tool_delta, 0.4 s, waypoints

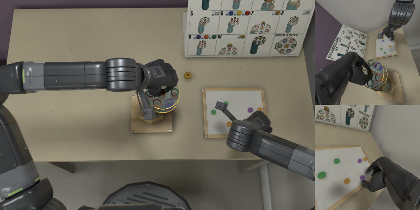R 307 1050 260, 1 100 -1, 81 0 59, 14, tips 15 27 124, 15 67 126, 6 44 74, -10 40 66, -21 39 59. L 19 864 319, -1 100 0, -88 -1 -47, 4, tips 17 -34 124, 17 -60 125, 6 -45 63, -10 -43 56, -22 -42 51. Base. Camera 1091, 1 95 31, 100 -1 0

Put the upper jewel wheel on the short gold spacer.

R500500500500500500499t500500500i500500500m500499500r500499500l500500500 L500500506500500500496t502484495i502515494m500500500r500501500l500500500 B500500500
